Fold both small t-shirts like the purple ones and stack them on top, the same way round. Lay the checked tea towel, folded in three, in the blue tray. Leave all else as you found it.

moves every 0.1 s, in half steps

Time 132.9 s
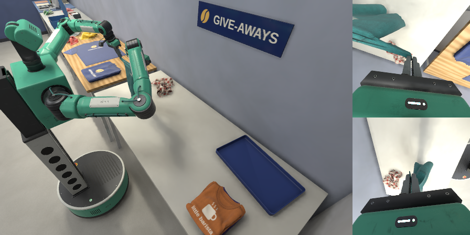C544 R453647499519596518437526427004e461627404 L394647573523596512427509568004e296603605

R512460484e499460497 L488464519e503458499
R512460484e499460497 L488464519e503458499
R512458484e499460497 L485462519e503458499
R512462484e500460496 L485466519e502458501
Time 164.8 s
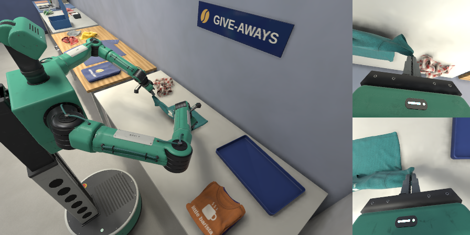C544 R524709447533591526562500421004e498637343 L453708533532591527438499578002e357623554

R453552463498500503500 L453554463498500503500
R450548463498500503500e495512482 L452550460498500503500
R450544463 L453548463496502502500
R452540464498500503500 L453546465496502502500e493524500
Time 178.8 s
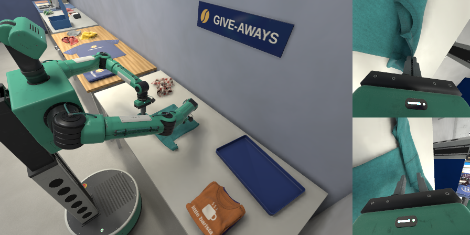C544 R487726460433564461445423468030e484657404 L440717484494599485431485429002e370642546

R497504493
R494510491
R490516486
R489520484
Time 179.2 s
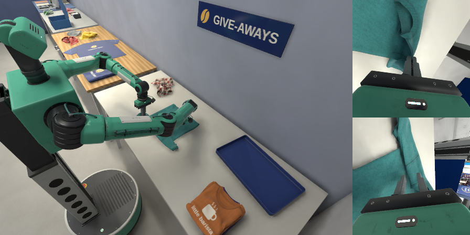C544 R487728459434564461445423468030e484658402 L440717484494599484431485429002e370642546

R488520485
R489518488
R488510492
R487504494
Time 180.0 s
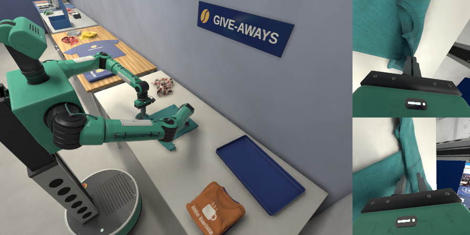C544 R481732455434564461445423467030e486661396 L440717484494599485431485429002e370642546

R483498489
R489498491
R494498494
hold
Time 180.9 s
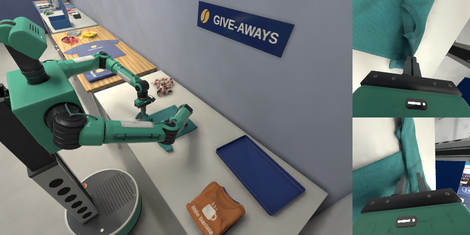C544 R479732454434564461445423467030e487661393 L441715485494599485431485429002e370642546

R498492496 L498474503
L498478503
R497494498 L498486503
R495496497 L497492501
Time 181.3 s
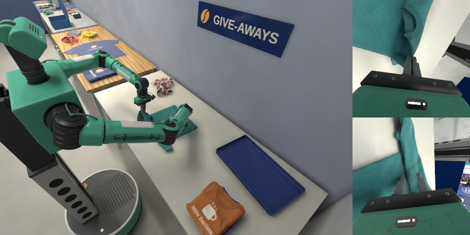C544 R479731453434564461445423467030e487660393 L441711486494599485431485429002e369640547

R493498496
R489500495 L498498499
R485498493
R479498492
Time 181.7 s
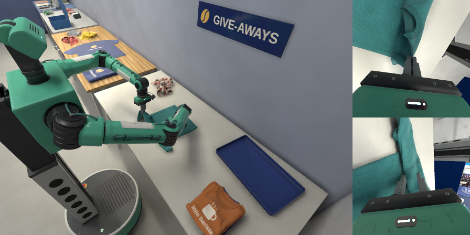C544 R476731452434564461445423467030e488661391 L440711486494599485431485429002e369640547

R478498490
R479498492
R484498492
hold
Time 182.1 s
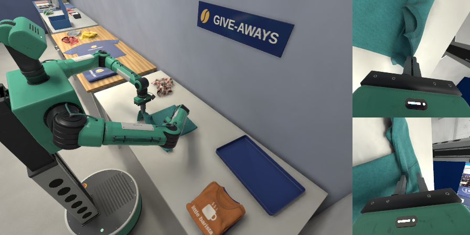C544 R473731451434564461445423467030e488661388 L440711486494599485431485429002e369640547

hold
hold
R498498499502500494500
R497500498505500489500
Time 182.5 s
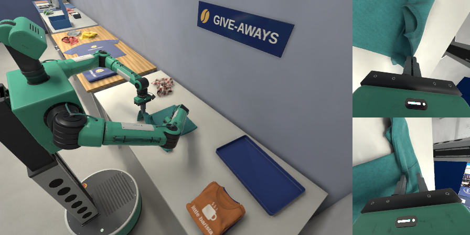C544 R473732451435566462443425467030e489661387 L440711486494599485431485429002e369640547

R498502496511500483500
R499504497514500478500
R499502497515500476500
R498504499513500475500e513480475
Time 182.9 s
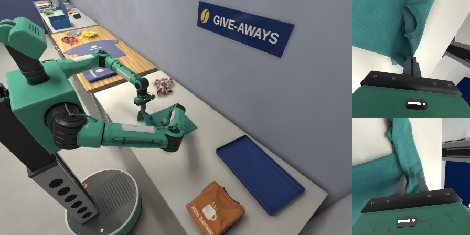C544 R472733450447579469432439460030e492658381 L440711486494599485431485429002e369640547

R498504499513500475500
R498502499515500476500
R498500499515502476500
R498502499513502475500
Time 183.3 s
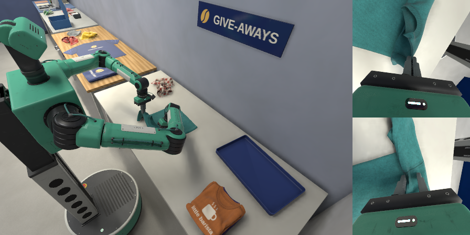C544 R472734451463590478422457455030e494654375 L440711486494599485431485429002e369640547

R499502497513500475500
R498502499514500478500
R498500499512500481500
R497500498509500487500
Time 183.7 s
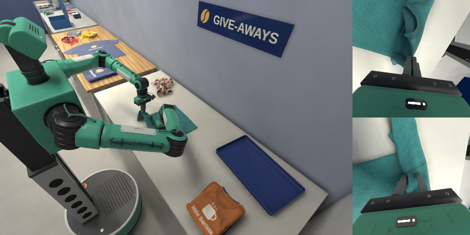C544 R472734450477596486417474452030e496652370 L440711486494599485431485429002e369640547

hold
R498500499501500498500
hold
R498498499
R498498499500500500490
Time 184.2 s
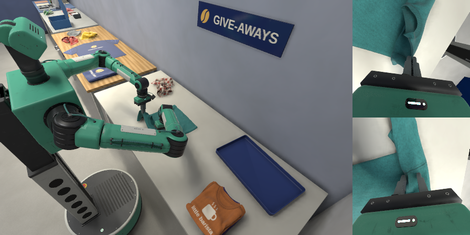C544 R472735450479597487416475451030e496652369 L441711486494599485431485429002e369640547

R498498499500500500490
R498498499500500500490
R498498499500500500490
R498498499500500500491
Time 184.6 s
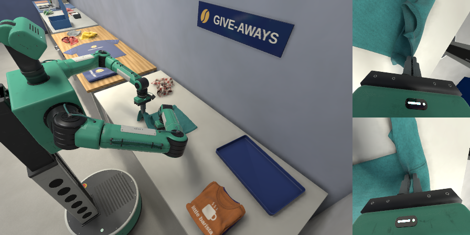C544 R472734450479597487416475451010e496652369 L440711486494599485431485429002e369640547

R498498499500500500495
R498498499500500500495
hold
hold
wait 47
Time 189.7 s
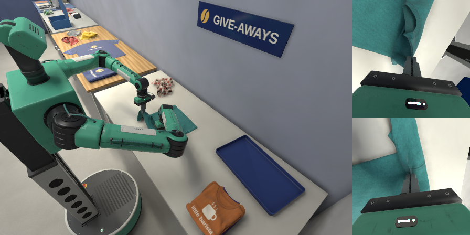C544 R472734450479597487416475451002e496652369 L440711486494599485431485429002e369640547

R497486498500500496500 L496498500503502499500
R494474494504500490500 L493498500507504500500
R489462491508498488500 L488500500510504499500
R484456488509498487500 L486502500511506498500
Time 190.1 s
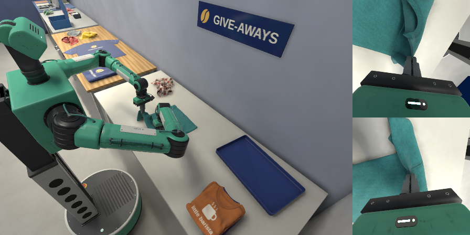C544 R471729449485598491415483450002e497649367 L439712486494599490430489430002e370639547

R483456486507498485500 L481504500512508496500
R478460486507498485500 L478506498514508497500
R473466483510498485500 L477508499513506494500
R474472478511498483500 L477508499514508490500
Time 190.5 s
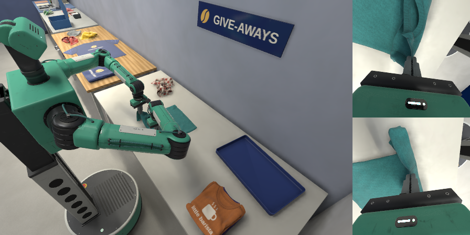C544 R466721446497600497415496448002e498644362 L435713486498600500426498433002e369638547

R467476477514498483500e504486479 L473510494514508485500
R465478477514498483500 L469510492512508484500
R464484475512498484500 L468512491512508484500
R465494473512498484500 L469516490512506484500e492506502
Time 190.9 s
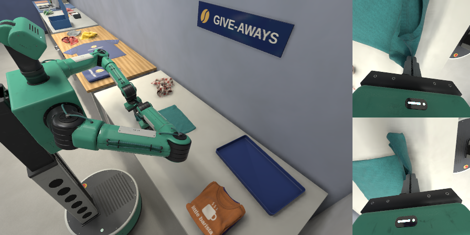C544 R459717441510599507416512447002e499643358 L429716484510599509422514438002e366639548

R467508474510500485500 L470522488513506487500e497508501
R467520474510500485500 L470526488512508489500
R470528473511500486500 L468530487512508489500
R470530473510500488500 L468530487513506487500
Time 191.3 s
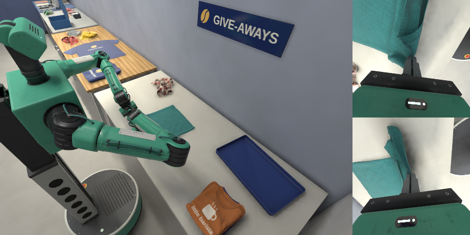C544 R453722435521597515418526449002e497647356 L422722482520597517421526444002e365642548

R470532473510500488500 L469532485513506487500
R470530476511500486500 L471532486513506487500
R471530479511500486500 L471534486513504487500
R475530484510500485500 L472532484512504489500
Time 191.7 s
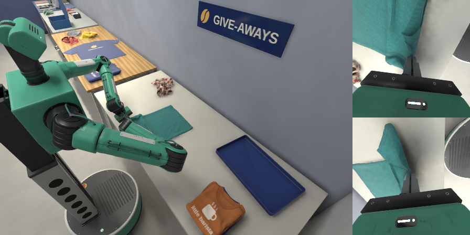C544 R447729430530593523421538451002e495656354 L416730479530592525422539450002e365649546

R480528487508500488500e490528505 L476528485510504492500
R488522490505500492500e492518505 L484518488507502493500
R493512493 L493508493
hold
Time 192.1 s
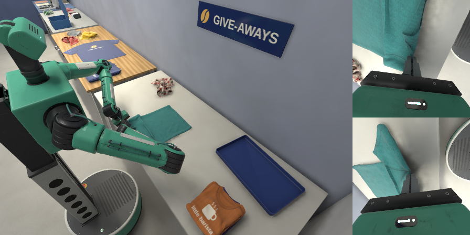C544 R445733429535590526423543453002e493661355 L414733476534590528423544453002e366655544

hold
hold
hold
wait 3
R502480501 L501482503
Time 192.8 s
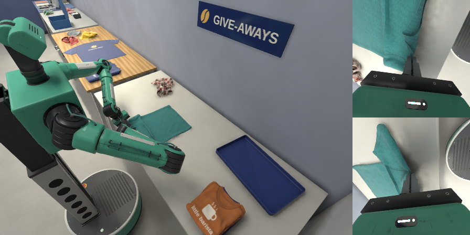C544 R445732429535590526423543453002e493661355 L414733477534590528423544453002e366655544

R507460504 L506462506499500497500
R516440512498500496500 L510440511498500496500e495454518
R523428517 L516424515497500498500
R529420521497498498500 L523418517497500498500
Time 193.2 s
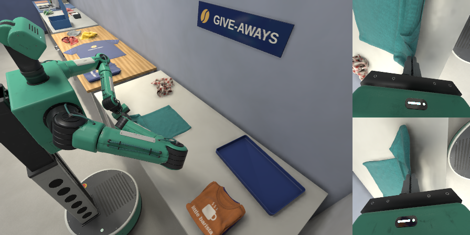C544 R449719432536590525424544452002e495654356 L417719479535590526424544452002e365646547

R531420522495498497500 L529420518497498498500
R533422526e516444512 L533420523
R534424532e516440508 L538418526
R540420535500498500500 L539416532499498497500
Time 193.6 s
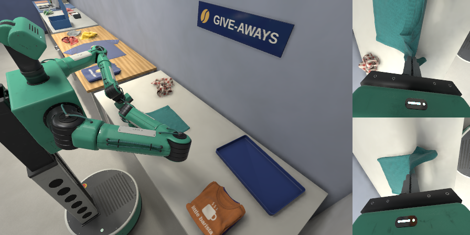C544 R457702438536590524425543450002e499642358 L425702485536590525425544451002e363634550

R546418536 L540420538
R550418541501498498500 L546424539501498498500e490444508
R554420546 L551428540502496501500e500446504
R557424544500496500500 L551430540
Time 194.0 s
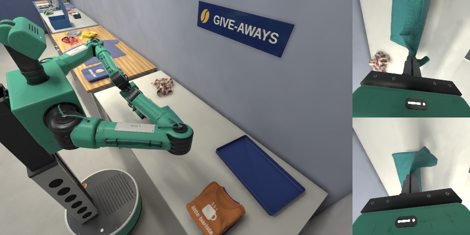C544 R468685447536590524426544449002e501630358 L435686493535590526426544449002e361622552

R559424545 L551430542501498498500
R558426547 L553432543501498498500
R559424549501498498500 L557428544501498498500
R558428547 L559428542501498498500
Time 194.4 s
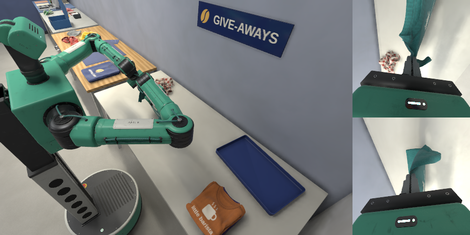C544 R482669458536590525427544448002e501621359 L448671503535590527427544448002e361614552

R559430545501498498500 L557428544501498498500e510464492
R561430546e498464525 L557428544500498500500e514464490
R561434549500498500500 L557430544500498500500e516470489
R562438552 L557436544501498498500e523478486
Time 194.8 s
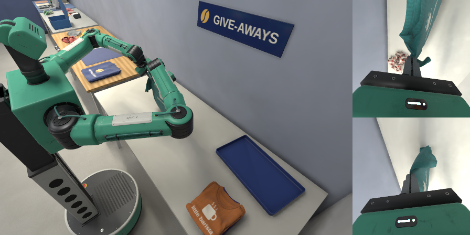C544 R495655468535590525427543446002e501614364 L461656513534590527427544447002e364606550

R563444550501498498500 L556442543501496498500e527480484
R561452546 L556450543e527482484
R562456544501498498500 L557452544
R562456544 L560452543
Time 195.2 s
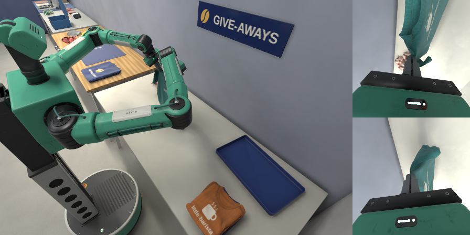C544 R509645479535590526428543446002e500609371 L474645522534590527428544446002e369602546

R562454547501498498500 L559452545501498498500
R557458548 L555458547
R551462547 L554462549
R550468544501498498500 L554468549501498498500e543492470
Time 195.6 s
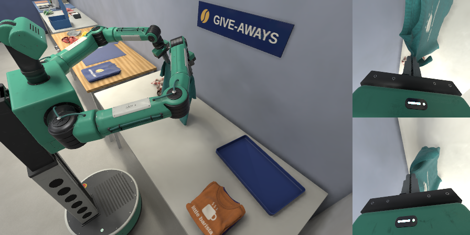C544 R522636489534590526429543445002e497606382 L487637533534590527429543445002e377600541

R552474541 L551474547e544494469
R553478536 L549480543e545498467
R549482534 L545486541
R543486532 L542490539
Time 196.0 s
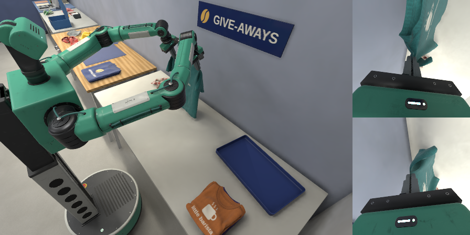C544 R534633497534590527429543444002e494604392 L498633542534590527429543445002e386598535

R539490532 L540494535
R534492532 L536496530
R533494530 L532496525
R525498521 L525496521
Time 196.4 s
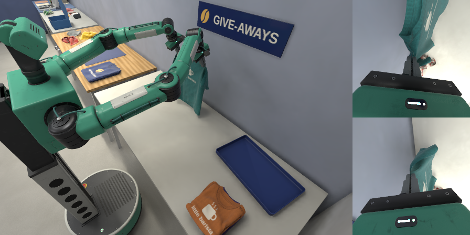C544 R542632504534590527429543444002e489603403 L506633549534590528429544445002e394600527

R516500512 L517496514
R507500504 L507496504
hold
hold
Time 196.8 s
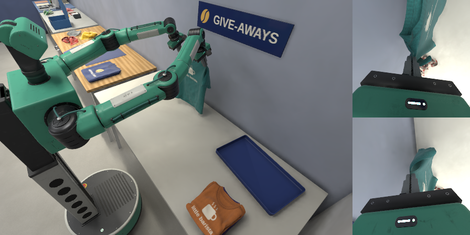C544 R544632506535590527429544445002e487603407 L508632550534590528429544445002e398600524

L496498500
hold
hold
hold
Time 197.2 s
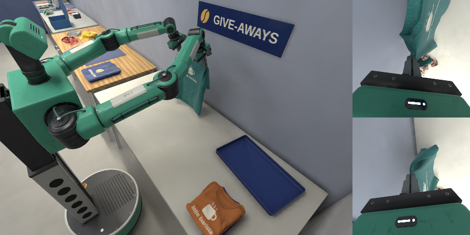C544 R544632506535590527429544445002e487603407 L508633550534590528429544445002e398600524

hold
hold
hold
hold
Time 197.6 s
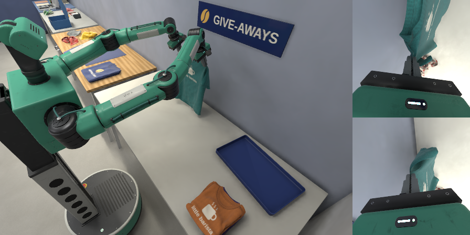C544 R544632506535590527429544445002e487603407 L508633550534590528429544445002e398600524

hold
hold
hold
hold
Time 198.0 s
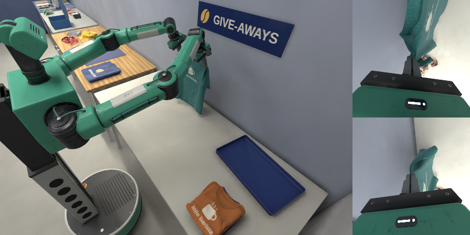C544 R544632506535590527429544445002e487603407 L508633550534590528429544445002e398600524

hold
hold
hold
hold
